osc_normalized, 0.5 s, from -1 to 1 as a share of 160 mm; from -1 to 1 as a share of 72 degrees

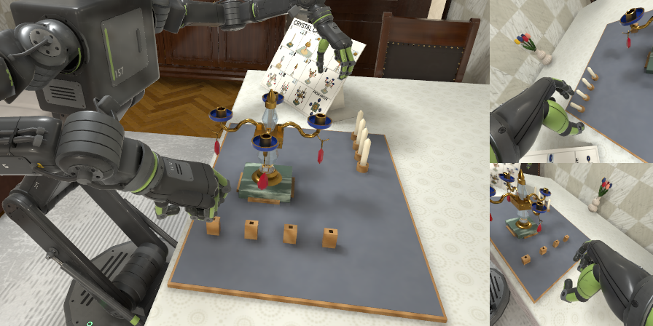R 410 -344 216, -8 26 -96, 83 56 9, 26, tips 16 18 106, 16 75 107, 6 43 74, -10 40 66, -22 39 60. L 547 353 228, 4 -3 -100, -87 49 -5, 63, tips 15 -8 124, 23 -86 125, 6 -85 125, -10 -40 66, -21 -39 60. Base. Camera 624 -777 616, -24 80 -54, 95 30 1

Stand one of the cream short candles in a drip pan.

[0.000, 0.000, 0.000, 0.000, 0.000, 0.000, 0.45, 0.000, 0.000, 0.000, 0.000, 0.000, 0.000, 0.000, 0.000, 0.000, 0.000, 0.000, 0.000, 0.000, 0.000, 0.000, 0.446, 0.053, -0.311, 0.016, 0.028, 0.038, 0.03, 0.000, -0.042, 0.000, 0.000, 0.056, 0.001, 0.000, 0.046, 0.000, 0.000, 0.000, 0.000, 0.000, 0.000, 0.000, 0.000, 0.000, 0.000]
